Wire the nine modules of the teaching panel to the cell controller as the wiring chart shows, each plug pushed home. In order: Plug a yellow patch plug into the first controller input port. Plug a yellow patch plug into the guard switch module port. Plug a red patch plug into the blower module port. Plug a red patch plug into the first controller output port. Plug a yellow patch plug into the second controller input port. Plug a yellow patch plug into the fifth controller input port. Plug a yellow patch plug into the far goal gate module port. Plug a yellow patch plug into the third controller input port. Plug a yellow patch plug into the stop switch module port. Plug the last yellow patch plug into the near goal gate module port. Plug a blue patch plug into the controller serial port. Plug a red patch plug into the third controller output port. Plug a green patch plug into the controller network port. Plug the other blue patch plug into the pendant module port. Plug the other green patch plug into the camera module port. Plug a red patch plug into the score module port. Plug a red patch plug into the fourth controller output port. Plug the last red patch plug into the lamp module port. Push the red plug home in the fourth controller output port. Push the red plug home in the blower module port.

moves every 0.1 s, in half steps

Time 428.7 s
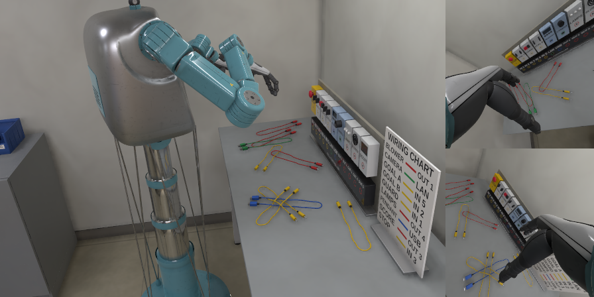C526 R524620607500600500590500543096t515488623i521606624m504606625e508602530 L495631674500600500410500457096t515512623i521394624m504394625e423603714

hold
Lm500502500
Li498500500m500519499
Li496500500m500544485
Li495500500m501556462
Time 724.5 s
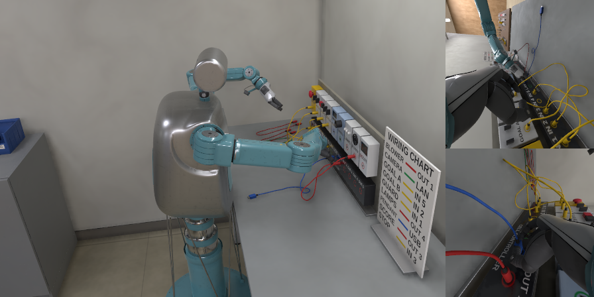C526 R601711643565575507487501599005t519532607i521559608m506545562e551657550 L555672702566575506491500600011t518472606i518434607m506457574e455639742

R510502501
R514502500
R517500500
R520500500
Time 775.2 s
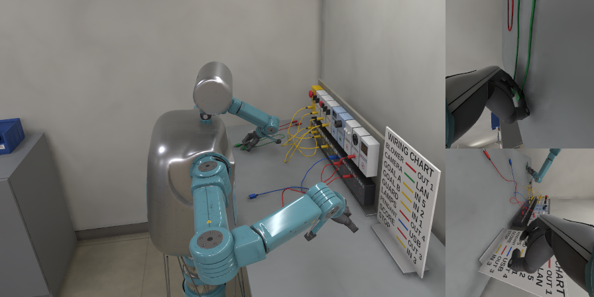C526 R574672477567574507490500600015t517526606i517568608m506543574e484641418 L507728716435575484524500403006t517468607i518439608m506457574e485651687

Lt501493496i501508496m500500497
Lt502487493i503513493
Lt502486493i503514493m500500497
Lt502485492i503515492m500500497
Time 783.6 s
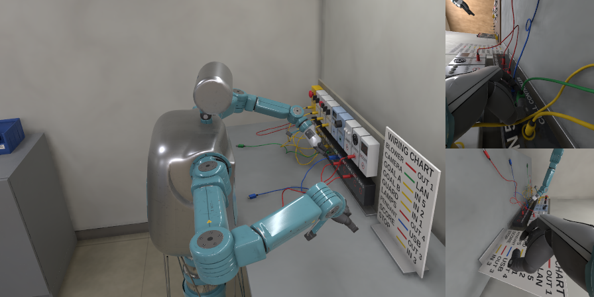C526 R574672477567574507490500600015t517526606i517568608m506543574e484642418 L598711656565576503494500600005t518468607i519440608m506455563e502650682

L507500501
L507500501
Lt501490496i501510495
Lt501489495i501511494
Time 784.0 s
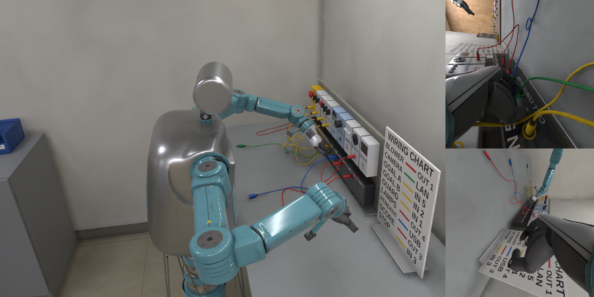C526 R574672477567574507490500600015t517526606i517568608m506543574e484642418 L599711656565576503495500600005t518467606i519440608m506455563e502650681

L504500501t501487494i502513493
Lt501485492i502514492
Lt501484491i502516491
Lt501483491i502516490
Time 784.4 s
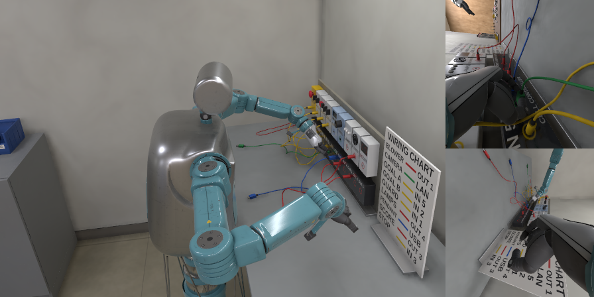C526 R574672477567574507490500600015t517526606i517568608m506543574e484642418 L599711656565576503495500600005t518467606i519440608m506455563e502650681

L504500501
hold
hold
hold
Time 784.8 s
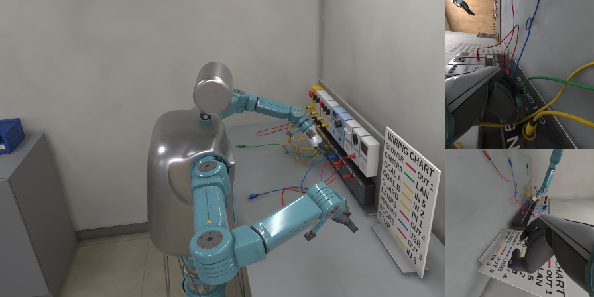C526 R574672477567574507490500600015t517526606i517568608m506543574e484642418 L599711656565576503495500600005t518468607i518440608m506455563e502650681

hold
L509498503
L511498503
L514498502
L514498502
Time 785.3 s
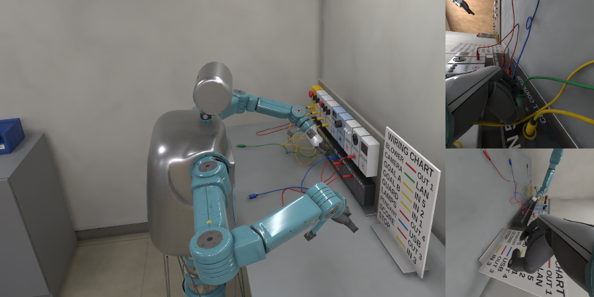C526 R574672477567574507490500600015t517526606i517568608m506543574e484642418 L599711656565576503495500600005t518468607i518440608m506455563e503650681

L517498502
L520498502
L521498504
L523498505
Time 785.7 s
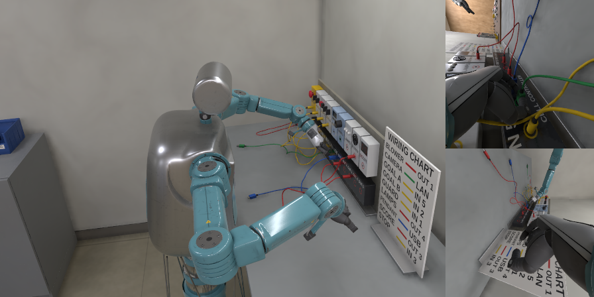C526 R574671477567574507490500600015t517526606i517568608m506543574e484642418 L601711656565576503495501600005t520468606i518440608m506455563e504651680

L523498505500498500500
L521498504
L517500502
L514500502
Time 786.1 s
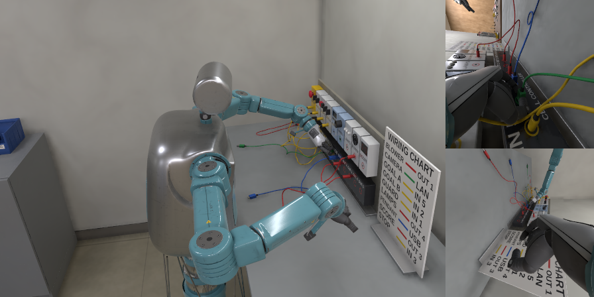C526 R574672477567574507490500600015t517526606i517568608m506543574e484642418 L603711656565576503494501600005t520468606i518440608m506455563e506651679

hold
hold
L509500503t500485492i503514492m500501501
L504500501t498493496i501506496m500501505
L503500500500500500500t498503499i500496499m500500506
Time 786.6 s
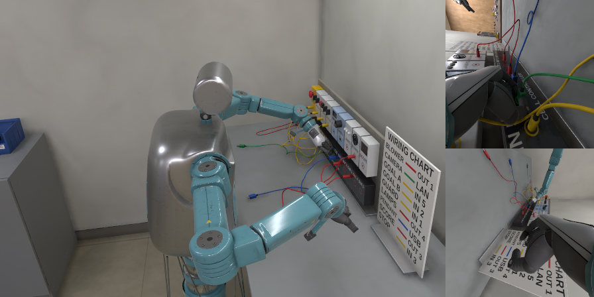C526 R574672477567574507490500600015t517526606i517568608m506543574e484642418 L603711656566575503494501600005t520468606i518440608m506456566e505651680

L497498500t497506501i499492500m500501508
L483488498501500499500t497507501i499491500m500501507
L466480495t498506501i499494501
L443468493501500499500i500498500m500500503
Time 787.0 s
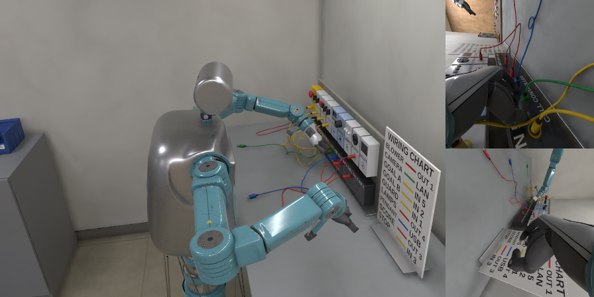C526 R574672477567574507490500600015t517526606i517568608m506543574e484642418 L598708656567574504494501600016t517475607i517431608m506457574e501650682

L426458493t500501500i500501500
L426442490500494500500t501499500
L436430486500486500500
L463420481500476500500
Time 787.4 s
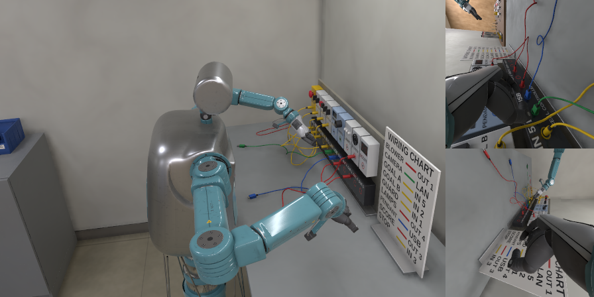C526 R574672477567574507490500600015t517526606i517568608m506543574e484642418 L583695654567574509487500599015t517475607i517432608m506457574e484644688

L491418478499468501500
L508420477499464501500
L509426479499464501500
L504436479499464501500
